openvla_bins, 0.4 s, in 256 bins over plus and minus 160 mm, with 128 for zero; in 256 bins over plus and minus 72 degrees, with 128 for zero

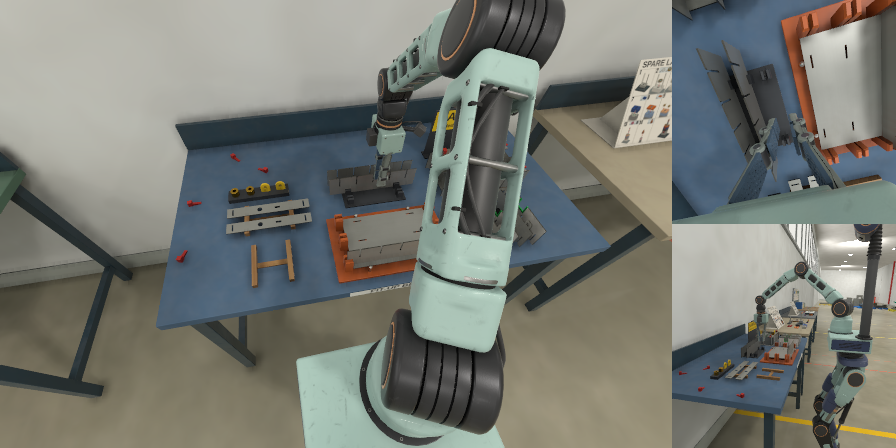R 132 -141 857, 0 61 80, 18 78 -60, 20. Base. Camera 729, 0 -59 -81

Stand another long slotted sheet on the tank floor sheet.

121 99 154 129 128 128 37 128 128 128
